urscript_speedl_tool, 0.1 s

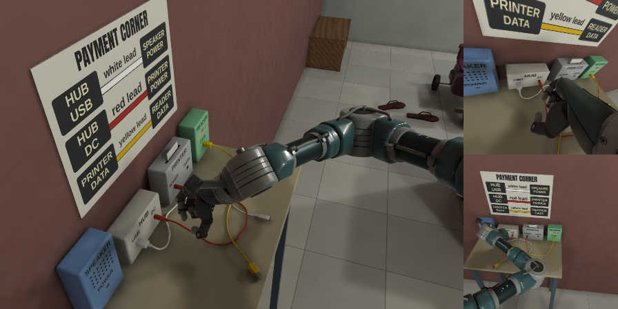R -88 605 542, -27 94 -21, -56 2 83, 16, tips 17 25 106, 17 69 107, 6 43 74, -10 41 66, -22 39 60. Base. Camera 702, 0 61 79, 100 0 0

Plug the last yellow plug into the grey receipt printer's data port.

speedl(in_tool([-0.061, -0.055, -0.026, 0.36, 0.00, -1.09]), a=5)
rq_move(211)
set_thumb([0.000, 0.000, 0.000])
set_index([0.000, 0.000, 0.000])
set_middle([0.000, 0.000, 0.000])
set_ring([0.000, 0.000, 0.000])
set_little([0.000, 0.000, 0.000])
set_base([0.000, 0.000, 0.00])
